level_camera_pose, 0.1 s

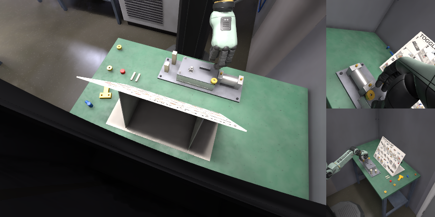R 211 481 422, 0 100 -3, 4 -3 -100, 31, tips 19 31 148, 31 81 150, 8 81 150, -13 48 79. Base. Camera 1405, -1 92 40, 100 1 0
R553620356500600497504497400031t500500500i500500500m500500500r500500500 B500500500

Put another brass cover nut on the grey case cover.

R545619356500600497503497400031
